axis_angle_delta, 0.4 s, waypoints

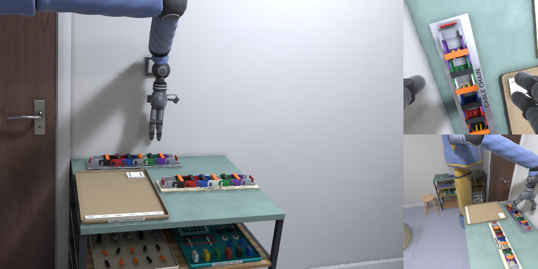R 873 -286 164, 0 -1 -100, -85 -53 1, 123, tips 0 -75 177, 15 70 178, -15 70 178. Base. Camera -618 -1371 717, 83 48 -29, 52 -85 10

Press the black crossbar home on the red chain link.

position: -5.0 6.0 -2.0; rotation: 0.00 0.04 -1.00 34.3; gripper: 9.4; thumb: 0.0 1.2 0.0; index: 0.0 -1.9 0.0; middle: 0.0 -1.9 0.0
base: 0.0 0.0 0.0
